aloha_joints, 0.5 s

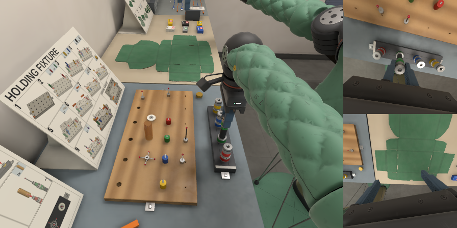R joints 53 90 -26 115 -78 115 -152, 529 -612 273, 0 0 -100, 0 -100 0, 110. L joints 97 27 -90 124 97 -89 82, 543 -53 100, -1 0 -100, -27 -96 0, 24. Torso joints 579. Base. Camera 798 336 516, -17 -72 -67, -98 22 1
[1.689, 0.464, -1.563, 2.168, 1.693, -1.559, 1.429, 0.22, 0.930, 1.564, -0.447, 2.001, -1.362, 2.006, -2.661, 1.00, 0.579, 0.000, 0.000, 0.000]

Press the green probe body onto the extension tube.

[1.684, 0.465, -1.569, 2.174, 1.677, -1.552, 1.433, 0.34, 0.931, 1.564, -0.446, 2.001, -1.362, 2.007, -2.661, 1.00, 0.579, 0.000, 0.000, 0.000]
